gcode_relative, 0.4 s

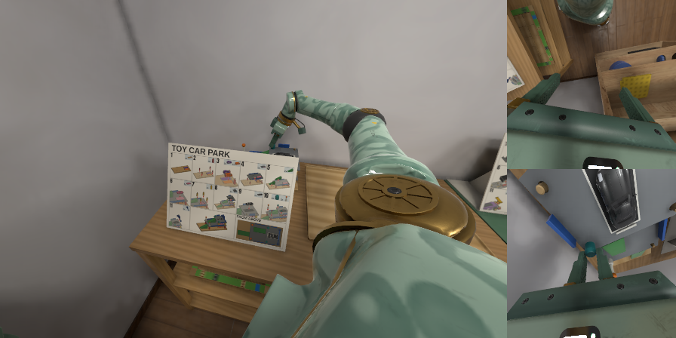R 474 -678 149, 35 7 -94, -20 98 0, 19. L 387 138 263, -1 -1 -100, -1 100 -1, 110. Base. Head -54 39. Camera 142 -70 544, 46 -63 -62, -81 -59 0

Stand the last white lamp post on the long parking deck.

T1 G91 G1 X0.2 Y0.2 Z0.8 A0.0 B0.0 C0.0 S33.8
